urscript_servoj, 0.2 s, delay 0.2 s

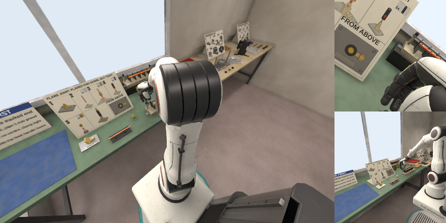R joints 29 1 122 32 32 -67, 564 -178 106, 4 0 -100, 100 -1 4, 26, tips 22 41 177, 34 89 178, 8 88 177, -14 58 86, -31 57 77. Torso joints 384. Base. Head -41 48. Camera 0 104 669, 50 -44 -74, -66 -76 0
servoj([0.5027, 0.0109, 2.1223, 0.5560, 0.5641, -1.1769])
rq_move(206)
set_thumb([0.022, 0.041, 0.177])
set_index([0.034, 0.089, 0.178])
set_middle([0.008, 0.088, 0.177])
set_ring([-0.014, 0.058, 0.086])
set_little([-0.031, 0.057, 0.077])
set_torso([0.384])
set_base([0.000, 0.000, 0.0000])
set_head([-0.7145, 0.8393])

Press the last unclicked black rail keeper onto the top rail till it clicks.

servoj([0.5014, -0.0083, 2.0964, 0.4936, 0.6039, -1.1278])
rq_move(209)
set_thumb([0.022, 0.043, 0.176])
set_index([0.034, 0.090, 0.178])
set_middle([0.009, 0.090, 0.178])
set_ring([-0.014, 0.058, 0.090])
set_little([-0.030, 0.056, 0.083])
set_head([-0.7125, 0.8393])
